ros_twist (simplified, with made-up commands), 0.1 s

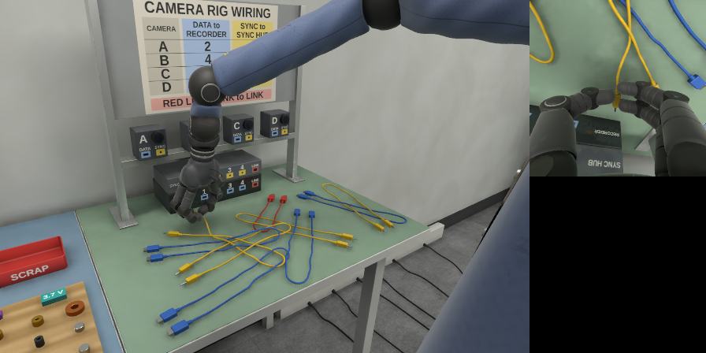R 871 39 832, 14 8 -99, -28 96 3, 3, tips 0 -15 159, 15 8 160, -15 12 160. Base. Camera 63 336 1296, 78 -50 -38, -53 -85 2

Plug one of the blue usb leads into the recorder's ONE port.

twist: {linear: {x: 0.058, y: 0.048, z: -0.048}, angular: {x: -0.02, y: 0.00, z: 0.67}}
gripper: {position: 0.000}
thumb: {thumb_x: 0.000, thumb_y: 0.000, thumb_z: 0.000}
index: {index_x: 0.000, index_y: 0.000, index_z: 0.000}
middle: {middle_x: 0.000, middle_y: 0.000, middle_z: 0.000}
cmd_vel: {linear: {x: 0.000, y: 0.000}, angular: {z: 0.00}}
